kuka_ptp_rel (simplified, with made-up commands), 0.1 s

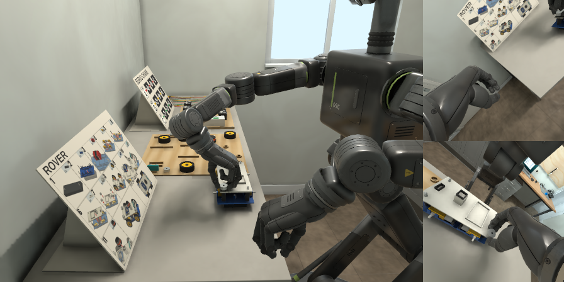R joints 82 0 -92 48 116 -102 -120, 445 19 84, 0 0 -100, -99 16 -1, 17, tips 14 31 124, 24 62 125, 6 63 124, -10 40 63, -21 39 57. L joints 116 85 -120 111 90 -48 0, 429 383 151, 0 0 -100, -91 42 0, 5, tips 15 -37 124, 24 -56 125, 6 -57 125, -10 -40 66, -22 -39 60. Torso joints 336. Base. Camera 641 809 551, -18 -91 -38, -98 20 0

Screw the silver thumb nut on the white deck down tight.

R: PTP_REL {A1 -0.50, A2 4.69, A3 0.38, A4 6.48, A5 0.35, A6 8.32, A7 11.84}
R: GRIP(1.3)
R: SET_thumb({thumb_x 0.3, thumb_y 1.6, thumb_z -0.3})
R: SET_index({index_x 0.1, index_y -2.1, index_z -0.5})
R: SET_middle({middle_x 0.1, middle_y -1.1, middle_z -0.3})
R: SET_ring({ring_x 0.0, ring_y -0.1, ring_z -0.9})
L: PTP_REL {A1 -0.06, A2 0.01, A3 -0.06, A4 -0.05, A5 0.01, A6 0.10, A7 -0.07}
L: GRIP(5.3)
